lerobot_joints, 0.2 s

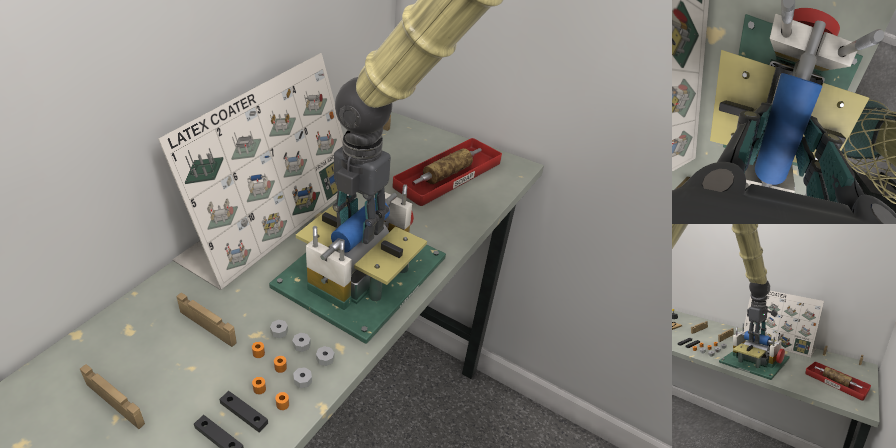R joints 145 10 -10 108 -4 -35 95, 695 -381 125, 0 -1 -100, -96 27 0, 43. Torso joints 605. Base. Camera 432 397 792, 29 -72 -63, -93 -37 0
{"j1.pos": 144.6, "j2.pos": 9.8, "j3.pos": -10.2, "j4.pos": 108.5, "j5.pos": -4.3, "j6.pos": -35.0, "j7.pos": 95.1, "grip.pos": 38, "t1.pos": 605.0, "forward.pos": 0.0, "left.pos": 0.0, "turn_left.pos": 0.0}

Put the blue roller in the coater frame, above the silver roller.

{"j1.pos": 144.0, "j2.pos": 9.9, "j3.pos": -10.2, "j4.pos": 108.6, "j5.pos": -4.2, "j6.pos": -34.2, "j7.pos": 95.0, "grip.pos": 29, "t1.pos": 605.3, "forward.pos": 0.0, "left.pos": 0.0, "turn_left.pos": 0.0}
